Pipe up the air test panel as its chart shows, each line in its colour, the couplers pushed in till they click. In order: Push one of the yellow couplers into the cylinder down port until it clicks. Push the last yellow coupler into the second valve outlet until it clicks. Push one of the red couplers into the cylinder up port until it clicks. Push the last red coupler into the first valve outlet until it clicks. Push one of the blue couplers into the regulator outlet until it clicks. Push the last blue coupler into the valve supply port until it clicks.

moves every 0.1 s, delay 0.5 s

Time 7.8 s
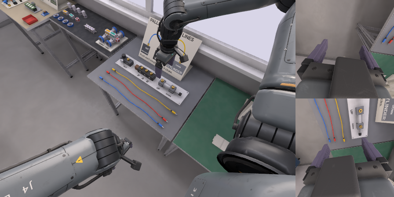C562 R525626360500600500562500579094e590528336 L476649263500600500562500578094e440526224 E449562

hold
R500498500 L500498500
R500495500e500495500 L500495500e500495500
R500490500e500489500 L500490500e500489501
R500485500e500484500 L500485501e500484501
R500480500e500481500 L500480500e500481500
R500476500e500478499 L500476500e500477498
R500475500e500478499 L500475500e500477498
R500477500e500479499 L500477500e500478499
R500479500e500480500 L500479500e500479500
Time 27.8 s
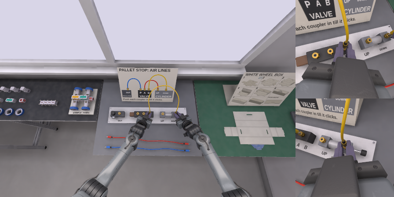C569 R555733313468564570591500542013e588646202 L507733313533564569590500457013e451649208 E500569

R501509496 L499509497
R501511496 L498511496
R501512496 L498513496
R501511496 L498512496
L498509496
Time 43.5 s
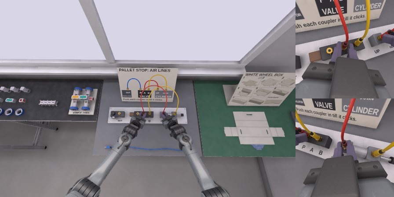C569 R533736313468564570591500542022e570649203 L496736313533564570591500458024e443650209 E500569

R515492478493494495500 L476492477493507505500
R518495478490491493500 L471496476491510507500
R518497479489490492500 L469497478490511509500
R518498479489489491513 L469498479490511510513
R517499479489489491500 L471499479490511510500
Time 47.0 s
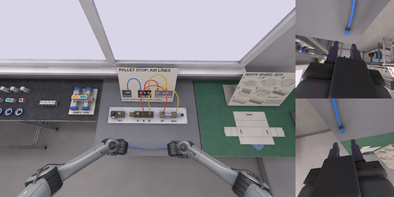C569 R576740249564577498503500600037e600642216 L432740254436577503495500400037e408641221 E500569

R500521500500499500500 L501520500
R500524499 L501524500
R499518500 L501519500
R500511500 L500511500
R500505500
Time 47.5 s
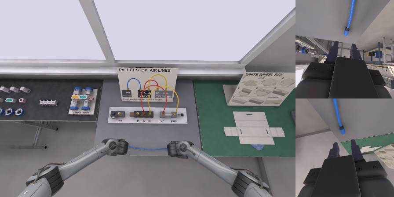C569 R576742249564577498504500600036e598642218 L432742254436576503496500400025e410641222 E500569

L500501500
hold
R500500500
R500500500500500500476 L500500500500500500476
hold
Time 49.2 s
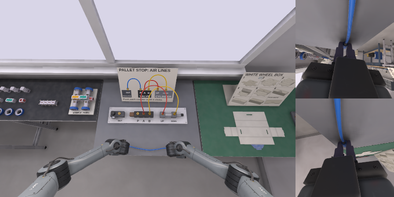C569 R575749249563578498504500600013e596643221 L432749254437578502497500400013e413642225 E500569

R468482504506509514500 L506482504505490486500
R468483504507509514500 L507483504506490485500
R466483505507510515500 L507483504506490485500
R467483505506510515500 L508483504506490485500
R467483505506510514500 L508483504506490485500e497495477
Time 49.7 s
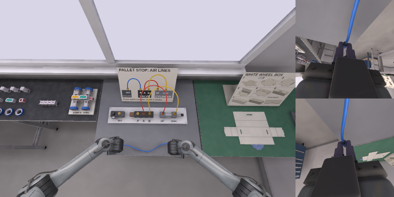C569 R566738249546588493519498598013e599643209 L435738254454588496513503401013e404640211 E500569

R467482505507509514500 L507482505505490486500e498495479
R467482506507509514500 L507482505505490486500e499495480
R468482506506510515500 L508482505505490485500
R466482506506510515500 L507482505506490485500
R467482507507509514500 L507482506506490485500
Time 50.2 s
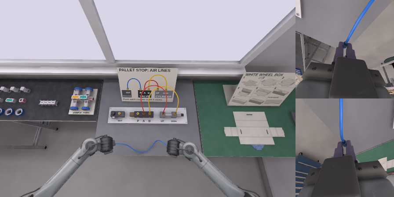C569 R548728252519598498538495592013e598643198 L439728256480598500533506406013e400637196 E500569

R468483509508509514500 L507483508506490485500
R468486514509509514500 L507486513508490486500
R468489519510509513500 L506490517510490488500
R468492524511509511500 L507493521511491488500
R469495527512509511500 L506494524512491489500
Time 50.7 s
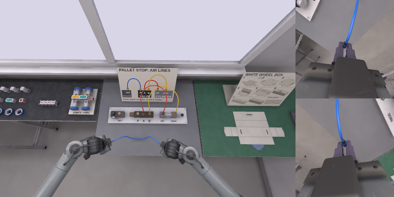C569 R528717255490599510557497582013e598642192 L443717259510599510554504416013e399634183 E500569

R469495529513509511500e492505519 L504495525512491489500
R470495528513508510500 L505495524512490489500
R469495529513508510500 L505495525513490489500
R469495528513509510500 L505495524513491490500
R472497530512509509500 L504497526511491491500
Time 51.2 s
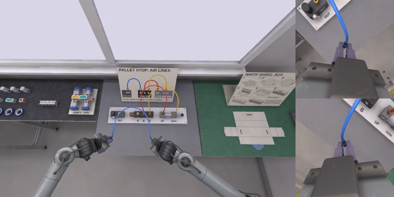C569 R512711263472592528570499572013e600642198 L446711266529592528567501426013e400631177 E500569

R475501532511508508500 L504500530510491491500
R482507538508508506500 L503507536508492493500
R488514542504508504500 L501514540504492496500
R494521544502506501500 L501520543502493499500
R497525543501505500500 L500525543500494500500
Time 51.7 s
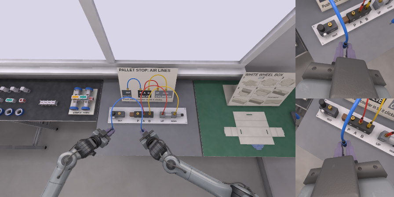C569 R493708280462574556582499557013e588647206 L449708281539573556581502441013e409634172 E500569

R499529536500504500500 L500529536500495500500
R500530526499503500500 L499529527500496501500
R500525514 L500524514
R501517507 L500516506
R500509502 L499509502
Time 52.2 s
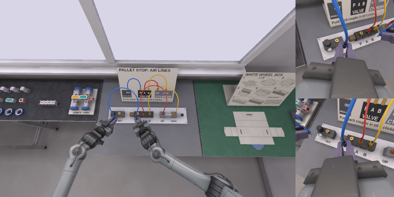C569 R486715302465564569589500545013e570649216 L450715303536564568588500453013e418644187 E500569

hold
hold
hold
hold
R500504501 L500504500
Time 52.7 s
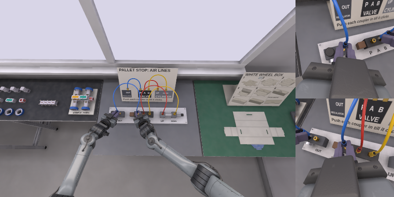C569 R485727313468564569591500542013e562648223 L450727313532564569591500458013e422647198 E500569

R500508502 L500508500
R500509502 L500509500
R500508500 L500508499
R500507499 L500507499
R500507499 L500506500
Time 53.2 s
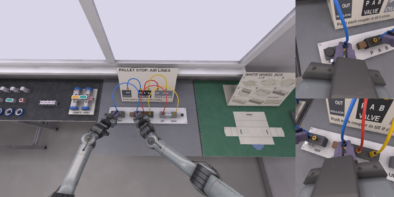C569 R485728313468564569591500542013e561648223 L450728313532564569591500458013e423647199 E500569

L500504500
hold
L500502499
hold
hold
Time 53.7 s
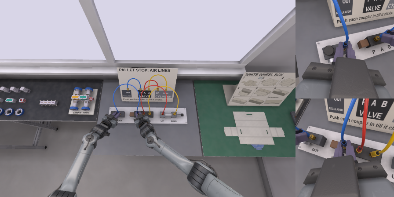C569 R485732313468564569591500542013e558647225 L450732313532564569591500457013e424647201 E500569

R500504499 L500504499
R500508498 L500507499
R500509497 L499509498
R501509496 L499509497
R501511496 L499511496499500500500
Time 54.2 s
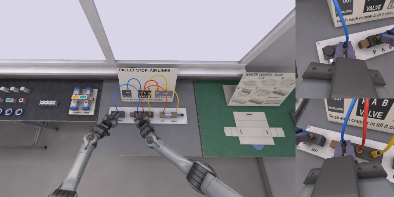C569 R485733313467564569591500542013e558647225 L450733313532564570591500458013e424647201 E500569

R501512496 L499512496
R501511496 L499511496
hold
R501505497 L499505497
R500500499e505501504 L500500499
